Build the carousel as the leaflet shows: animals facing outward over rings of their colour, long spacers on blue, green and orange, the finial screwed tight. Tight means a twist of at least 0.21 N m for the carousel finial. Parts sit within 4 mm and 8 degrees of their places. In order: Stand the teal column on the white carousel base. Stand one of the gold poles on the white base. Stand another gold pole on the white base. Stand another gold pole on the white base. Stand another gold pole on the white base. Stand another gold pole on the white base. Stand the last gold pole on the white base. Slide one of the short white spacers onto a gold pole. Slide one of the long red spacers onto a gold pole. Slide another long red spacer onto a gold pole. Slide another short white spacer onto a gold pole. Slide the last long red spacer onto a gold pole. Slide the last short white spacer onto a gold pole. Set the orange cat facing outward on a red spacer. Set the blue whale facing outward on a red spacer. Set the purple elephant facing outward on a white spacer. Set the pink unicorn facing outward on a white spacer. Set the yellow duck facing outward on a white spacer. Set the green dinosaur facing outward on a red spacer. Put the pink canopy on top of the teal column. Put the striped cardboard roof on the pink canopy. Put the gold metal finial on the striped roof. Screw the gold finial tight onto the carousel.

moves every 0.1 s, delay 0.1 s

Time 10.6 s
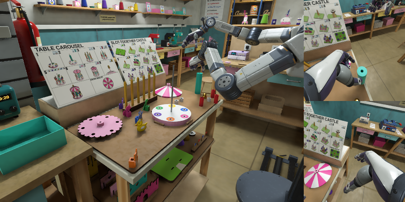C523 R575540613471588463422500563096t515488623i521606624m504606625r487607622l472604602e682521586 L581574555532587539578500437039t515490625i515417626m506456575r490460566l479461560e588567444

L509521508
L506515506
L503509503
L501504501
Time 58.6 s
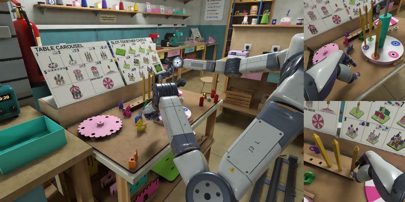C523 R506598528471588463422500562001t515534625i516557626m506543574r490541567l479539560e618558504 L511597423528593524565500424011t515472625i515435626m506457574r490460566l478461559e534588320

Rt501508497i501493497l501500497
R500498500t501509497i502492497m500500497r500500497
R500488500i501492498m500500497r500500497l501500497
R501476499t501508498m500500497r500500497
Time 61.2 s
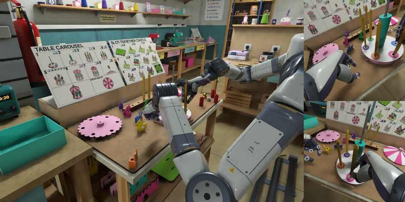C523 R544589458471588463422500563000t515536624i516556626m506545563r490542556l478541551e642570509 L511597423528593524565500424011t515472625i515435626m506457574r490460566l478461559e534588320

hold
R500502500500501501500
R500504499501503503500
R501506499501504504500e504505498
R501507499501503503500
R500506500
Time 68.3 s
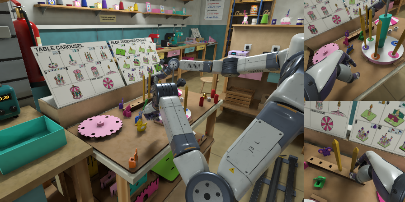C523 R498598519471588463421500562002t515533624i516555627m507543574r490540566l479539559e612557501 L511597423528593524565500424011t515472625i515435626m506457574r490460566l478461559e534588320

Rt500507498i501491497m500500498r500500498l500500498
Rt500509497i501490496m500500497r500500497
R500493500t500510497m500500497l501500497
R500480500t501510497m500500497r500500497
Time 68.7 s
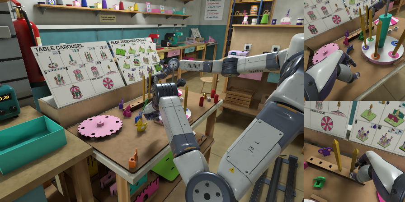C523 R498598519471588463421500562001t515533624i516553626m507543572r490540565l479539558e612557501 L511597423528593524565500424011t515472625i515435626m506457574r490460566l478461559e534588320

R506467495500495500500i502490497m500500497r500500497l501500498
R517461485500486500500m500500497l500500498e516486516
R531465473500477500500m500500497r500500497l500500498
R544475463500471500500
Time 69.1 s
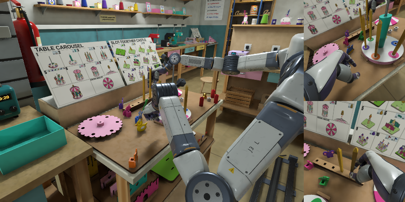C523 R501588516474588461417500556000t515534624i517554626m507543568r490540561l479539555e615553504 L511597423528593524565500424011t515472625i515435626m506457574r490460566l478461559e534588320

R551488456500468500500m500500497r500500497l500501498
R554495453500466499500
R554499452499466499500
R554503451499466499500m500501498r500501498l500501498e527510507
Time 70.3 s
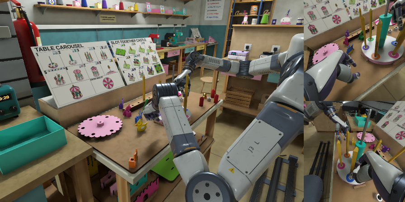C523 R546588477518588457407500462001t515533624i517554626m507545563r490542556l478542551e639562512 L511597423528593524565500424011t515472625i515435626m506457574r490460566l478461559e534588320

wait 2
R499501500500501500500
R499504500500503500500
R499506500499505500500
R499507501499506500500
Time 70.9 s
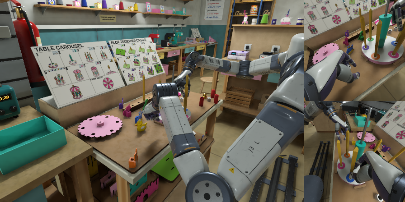C523 R546589477517588456407500463001t515534624i517554626m507545563r490542556l478542551e639563512 L511597423528593524565500424011t515472625i515435626m506457574r490460566l478461559e534588320

R499506501
R500506500500502500500
R500506499
R500507500
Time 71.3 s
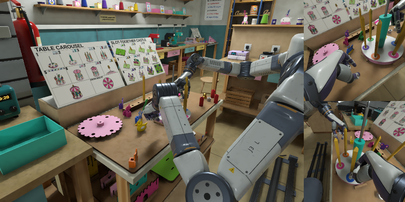C523 R546591477515588455405500468001t515534624i517554626m507545563r490542556l478542551e641564512 L511597423528593524565500424011t515472625i515435626m506457574r490460566l478461559e534588320

R500507500
R500507500
R500506500t503509497r500501500
R500506500
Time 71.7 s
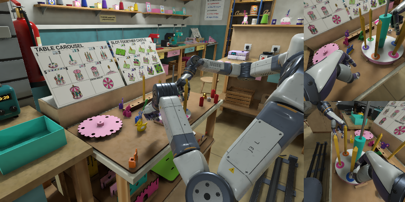C523 R546594477515588455405500469001t515534624i517554626m507545563r490542556l478542551e641565511 L511597423528593524565500424011t515472625i515435626m506457574r490460566l478461559e534588320

R500507500
R500507500
R500505500
hold
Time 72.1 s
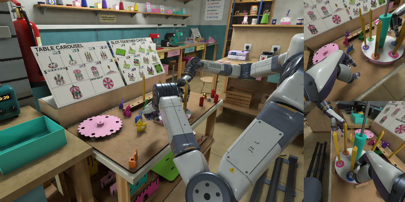C523 R546596477515588455405500469001t516533624i517554626m507545563r490543556l478542551e641566511 L511597423528593524565500424011t515472625i515435626m506457574r490460566l478461559e534588320

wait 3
R500502500500500499500t501506499i501494498
R500502500499500499500t500501500i500499500
Rt500498500i500502500
R499501502500500500500t500497500i499504500
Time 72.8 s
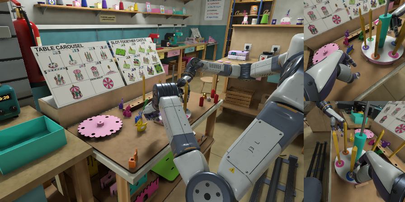C523 R545597477515588454405500469002t517533624i517554626m507545563r490543556l478542551e641566511 L511597423528593524565500424011t515472625i515435626m506457574r490460566l478461559e534588320

R496500510t500493500i499508499m500500501r500500501l500500501
R491499521501502500500t499488500i498518499m500499505r500497503l500498504
R480498530501509500500t499491500i498519499m500499506r500498506l500499503
R468495534501518500500t499498500i499509499m500499507r500499504l500499504
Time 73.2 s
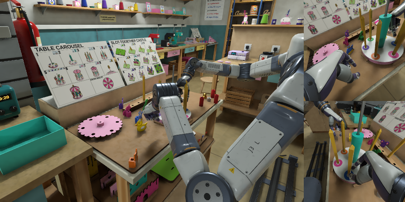C523 R545597480515588454405500469008t517528624i516557627m507545563r490543557l478542551e640566510 L511597423528593524565500424011t515472625i515435626m506457574r490460566l478461559e534588320

R455492534500526500500t499503500i499500500m500499506r500500503e481488499
R448490532500531501500m500500505r500500502l501498504
R445489534501533501500i500498500m500500502r500500502
R447489536501532500500t500501500m499500502r500500502l501499503
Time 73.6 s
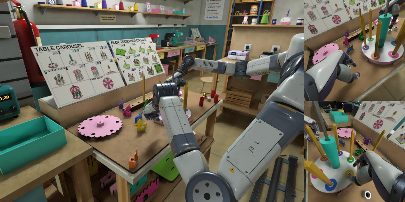C523 R528594494501588452400501499017t515524624i515569626m507543572r490541562l478540556e633562510 L511597423528593524565500424011t515472625i515435626m506457574r490460566l478461559e534588320

R451488539501532500500r500500502
R455490541501531500500r500500502
R463493539501528501500r500500502l500500501
R469496534501524501500
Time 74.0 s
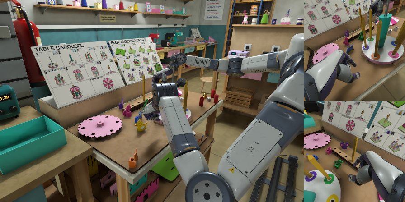C523 R511591506485588455406501534016t515525624i515569626m506543574r490541564l479539559e621557506 L511597423528593524565500424011t515472625i515435626m506457574r490460566l478461559e534588320

R476501519501518500500
R481506506501512500500
R488506498
hold
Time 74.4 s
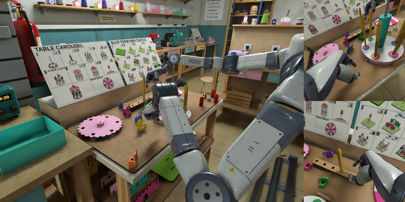C523 R499590517473588461420501559016t515525624i515569626m506543574r490541566l478539560e612554502 L511597423528593524565500424011t515472625i515435626m506457574r490460566l478461559e534588320

hold
hold
hold
hold
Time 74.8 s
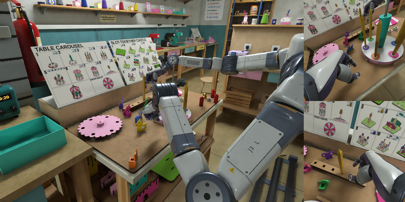C523 R497591517471588463421500562016t515525624i515569626m506543574r490541566l478539560e611554501 L511597423528593524565500424011t515472625i515435626m506457574r490460566l478461559e534588320

R493508490
R486515481
R483518476e486504487
R485514481
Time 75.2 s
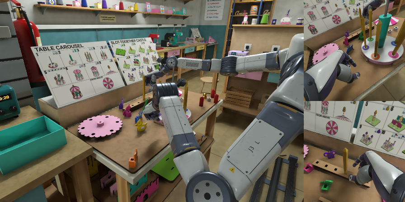C523 R494595513471588463421500562016t515525624i515569626m506543574r490541566l478539560e609555499 L511597423528593524565500424011t515472625i515435626m506457574r490460566l478461559e534588320

R491509489
hold
hold
hold
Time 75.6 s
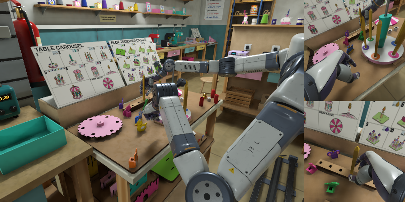C523 R491598509471588463421500562016t515525624i515569626m506543574r490541566l478539560e606556496 L511597423528593524565500424011t515472625i515435626m506457574r490460566l478461559e534588320

hold
Rt500505500i500495500
hold
Rt500505500i500494500
Rt500505500i500494500
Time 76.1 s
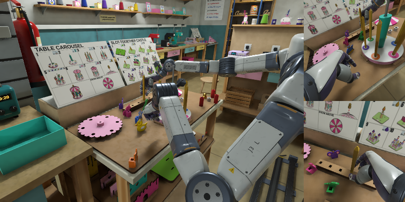C523 R491598509471588463421500562010t515529625i515565626m506543574r490541566l478539560e606556496 L511597423528593524565500424011t515472625i515435626m506457574r490460566l478461559e534588320

Rt500504500i501494500
Rt500505500i501494500
Rt500505500i501494500
Rt499505500i500494500
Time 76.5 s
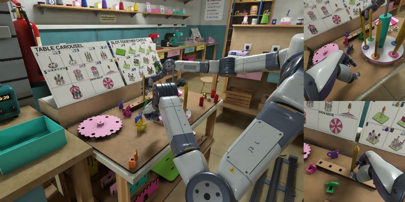C523 R491598509471588463421500562003t515533625i516559626m506543574r490541566l478539560e606556496 L511597423528593524565500424011t515472625i515435626m506457574r490460566l478461559e534588320

Rt500501499i500497499
Rt501505498i501494497m500500499r500500499l500500499
Rt501509497i501491496m501500497r500500497l501500497
Rt501510497i501492497
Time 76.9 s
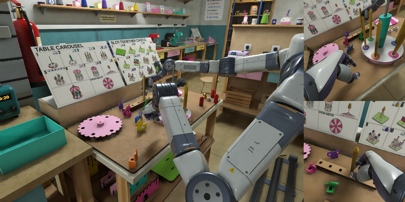C523 R491598509471588463421500562000t515535624i516556625m506543574r490541565l478539559e606556496 L511597423528593524565500424011t515472625i515435626m506457574r490460566l478461559e534588320

R500498499m500500497r500500497
R500488499m500500497r500500497l501501497
R502476499m500500497
R511466496500495500500
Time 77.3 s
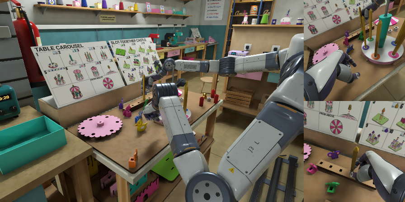C523 R491597508471588463421500562000t515536624i516556625m506543570r490541562l479539556e606555496 L511597423528593524565500424011t515472625i515435626m506457574r490460566l478461559e534588320

R524465489500489500500m500500497r500500497l500500498
R541473482500483500500e538499528
R554484476500480500500e548507529
R560496473499478499500m500500497r500501498l500501498e551511525
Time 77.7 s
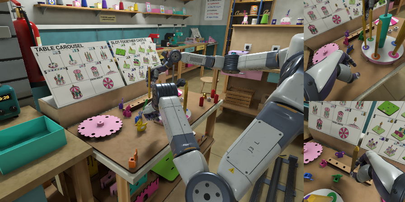C523 R502583504477589460413500549000t515536624i516556625m507544567r490541559l479540553e614553504 L511597423528593525565500424011t515472625i515435626m506457574r490460566l478461559e534588320

R559501473499479499500e548511520
R552504476499480500500e542510514
R544507479499483500500m500501498r499501499l500501499e535510509
R532513485499486500500e523510504
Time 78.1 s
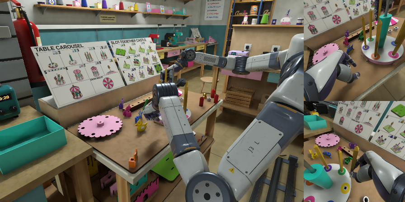C523 R523584494488589455403500525000t515536624i516556625m507544564r490541557l479541551e632557512 L511597423528593525565500424011t515472625i515435626m506457574r490460566l478461559e534588320

R521516490499490499500e515507502
R510512495e507505500
hold
R500501499500499500500
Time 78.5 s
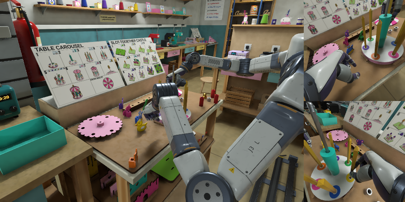C523 R531588490494588454401500514000t515536624i516556625m507545563r490542556l478542551e640559513 L511597423528593524565500424011t515472625i515435626m506457574r490460566l478461559e534588320

hold
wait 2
R500501500
R501504500499501499500
R501506500
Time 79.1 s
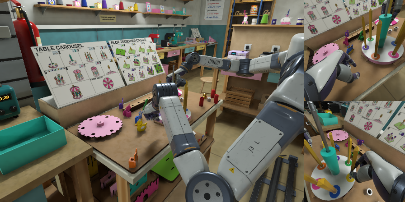C523 R531588490494588454401500514000t515536624i516556625m507545563r490542556l478542551e639560513 L511597423528593524565500424011t515472625i515435626m506457574r490460566l478461559e534588320

R500507501499502499500
R500507501
R500506500
R500506500
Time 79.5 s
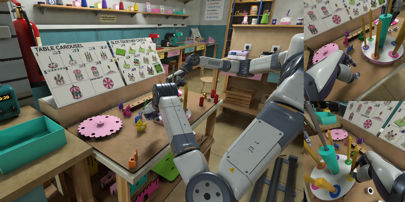C523 R531591490494588453401502515000t515536624i516556625m507545563r490542556l478542551e640561513 L511597423528593524565500424011t515472625i515435626m506457574r490460566l478461559e534588320

R500506500
R500507500
R500507500
R500507500
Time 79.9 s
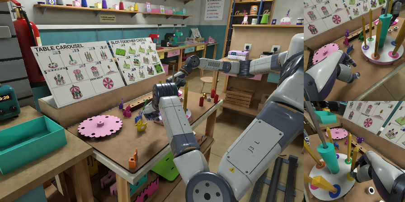C523 R531593490494588453401502516000t515536624i516556625m507545563r490542556l478542551e640562512 L511597423528593524565500424011t515472625i515435626m506457574r490460566l478461559e534588320

R500507500
R500507500
R500507500
R500505500
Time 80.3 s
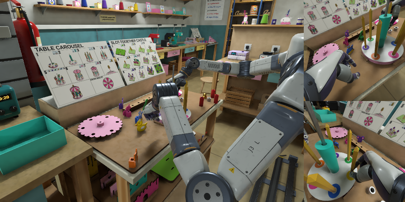C523 R531596490494588453401502516000t515536624i516556625m507545563r490542556l478542551e640563512 L511597423528593524565500424011t515472625i515435626m506457574r490460566l478461559e534588320

hold
hold
R500502500500500499500
hold
R500500500500500500500
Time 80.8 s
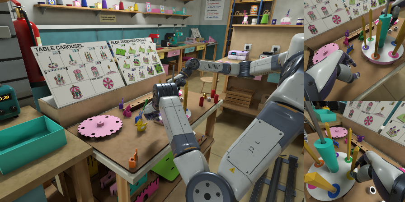C523 R531597490494588453401501516000t515536624i516556625m507545563r490542556l478542551e640563512 L511597423528593524565500424011t515472625i515435626m506457574r490460566l478461559e534588320

hold
hold
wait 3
R500501500499500500500t501505498i501495498
Rt500501500i500499500
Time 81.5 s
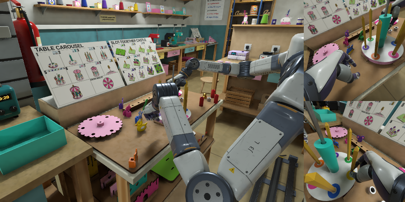C523 R531597490494588453401502516000t515536624i516556625m507545563r490542556l478542551e640563512 L511597423528593524565500424011t515472625i515435626m506457574r490460566l478461559e534588320

Rt500498500i500502500
R500500502501500500500t500496500i500504500
R501500512t500493500i499508500m500500501r500500501l500500501
R504500526t500483500i499519500m500499505r500500502l500499504
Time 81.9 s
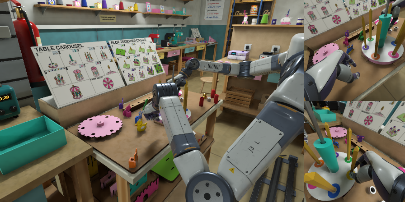C523 R531597491494588453401502516004t515533624i516559625m507545563r490542556l478542551e640563512 L511597423528593524565500424011t515472625i515435626m506457574r490460566l478461559e534588320

R512499541502500500500t500486500i499516500m500499504r500498506l500499503
R521497550504500500500i500510500m500499507r500500504l501498505
R529496555505500500500t500497500m500500506r500499503l500500503
R533496556505500500500m500500506r500500502l500500503
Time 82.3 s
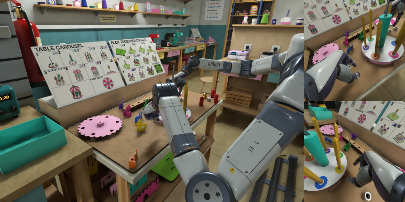C523 R536596506494589456401501516026t515518624i515575626m507543569r490541561l478540556e643562513 L511597423528593524565500424011t515472625i515435626m506457574r490460566l478461559e534588320

R533500551505500500500r500500502l500500502e524491507
R529503542505500500500r500500502
R521509526504500500500r500500502
R513514513r500500502l501500501
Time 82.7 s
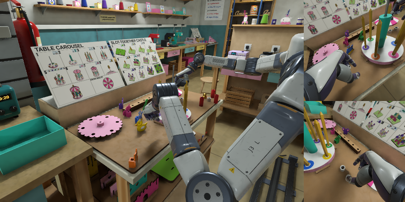C523 R548596525494592462401500516027t515518624i515575626m507544574r490541564l478540558e652559516 L511597423528593524565500424011t515472625i515435626m506457574r490460566l478461559e534588320

R506512504r500500502
Rm500500501
Rl500499501
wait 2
R499513494
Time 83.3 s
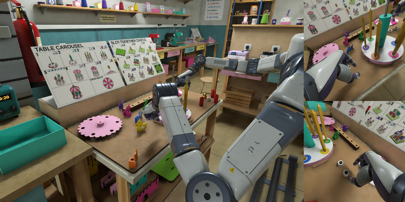C523 R551600527494592462401500516027t515518624i515575626m507543574r490541566l478539560e655560515 L511597423528593524565500424011t515472625i515435626m506457574r490460566l478461559e534588320

R498526489501500500500
R498532486
R498527489
R499517494
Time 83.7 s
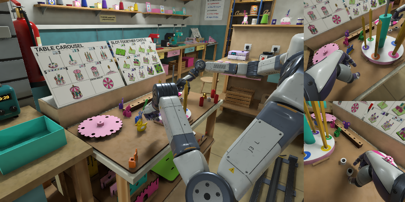C523 R550609523494593463401500516027t515518624i515575626m507544574r490541566l478539560e655563514 L511597423528593524565500424011t515472625i515435626m506457574r490460566l478461559e534588320

hold
R500501500
hold
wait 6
R495491498
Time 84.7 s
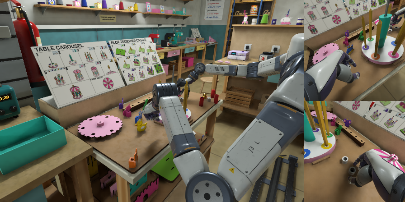C523 R550612522494593463401500516027t515518624i515575626m507544574r490541566l478539560e655565513 L511597423528593524565500424011t515472625i515435626m506457574r490460566l478461559e534588320

R489480496
R483470493
R481469492
R484479491
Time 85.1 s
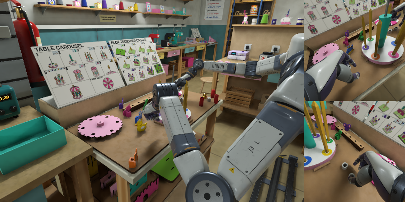C523 R546604521494593463401500516027t515518624i515575626m507543574r490541566l478539560e652563514 L511597423528593524565500424011t515472625i515435626m506457574r490460566l478461559e534588320

R488491491e490494501
R494500494
hold
hold
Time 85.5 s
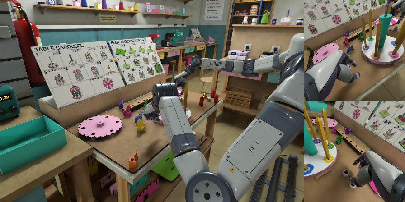C523 R541600518494593463401500516027t515518624i515575626m507543574r490541566l478539560e648561514 L511597423528593524565500424011t515472625i515435626m506457574r490460566l478461559e534588320

R500500500
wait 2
R499513495
R498525489
R498532486
R498526489
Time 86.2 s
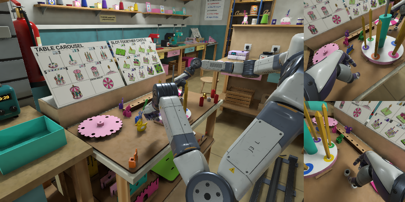C523 R541604516494593463401500516027t515518624i515575626m507544574r490541566l478539560e648563514 L511597423528593524565500424011t515472625i515435626m506457574r490460566l478461559e534588320

R499516494
R500506498
hold
hold
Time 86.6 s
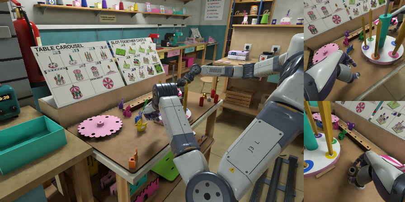C523 R541611513494593463401500516027t515518624i515575626m507544574r490541566l478539560e648566512 L511597423528593524565500424011t515472625i515435626m506457574r490460566l478461559e534588320

R500500500
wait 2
Rt500505500i500495500
hold
Rt500505500i500494500
Rt500504500i500494500
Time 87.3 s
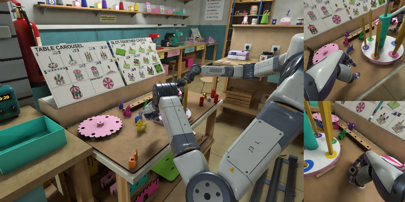C523 R541612513494593463401500516024t515520624i515573626m507543574r490541566l478539560e648566512 L511597423528593524565500424011t515472625i515435626m506457574r490460566l478461559e534588320

Rt500504500i500494500
Rt500504500i500494500
Rt500504500i500494500
Rt500504500i500494500
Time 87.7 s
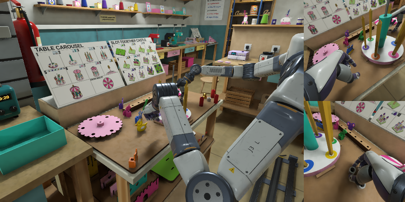C523 R541612513494593463401500516014t515526624i515565626m507543574r490541566l478539560e648566512 L511597423528593524565500424011t515472625i515435626m506457574r490460566l478461559e534588320

Rt500505500i501494500
Rt500502500i500496499
Rt500507498i501492497m500500498r500500499l501500499
Rt501511497i502489496m500500497r500500497l501500497
